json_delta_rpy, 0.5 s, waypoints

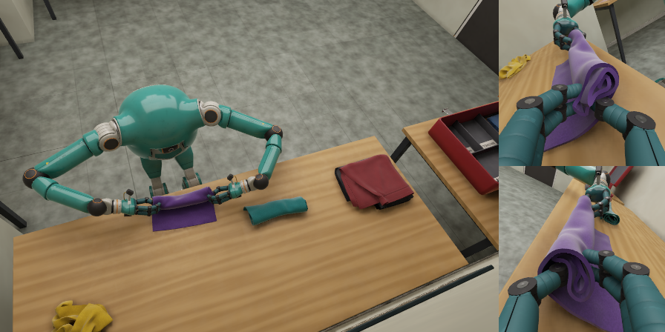R 437 -117 859, 15 94 -29, 89 0 46, 4, tips 0 -13 144, 12 8 145, -12 9 145. L 474 111 858, -15 -95 -29, -84 28 -47, 0, tips 0 12 144, 12 -5 144, -12 -6 144. Base. Camera 1116 -74 2130, -48 27 -83, 37 92 8

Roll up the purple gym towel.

{"right": {"position": {"x": 4.3, "y": -0.9, "z": -0.4}, "rotation": {"roll": 1.9, "pitch": 19.9, "yaw": -5.9}, "grip": 0.00, "thumb": {"thumb_x": 0.0, "thumb_y": 24.7, "thumb_z": -14.2}, "index": {"index_x": 0.0, "index_y": -17.7, "index_z": -8.7}, "middle": {"middle_x": 0.0, "middle_y": -19.1, "middle_z": -9.2}}, "left": {"position": {"x": 3.9, "y": 0.7, "z": -0.2}, "rotation": {"roll": 4.7, "pitch": 19.8, "yaw": 7.5}, "thumb": {"thumb_x": 0.0, "thumb_y": -22.4, "thumb_z": -13.1}, "index": {"index_x": 0.0, "index_y": 15.6, "index_z": -8.5}, "middle": {"middle_x": 0.0, "middle_y": 17.0, "middle_z": -9.1}}}
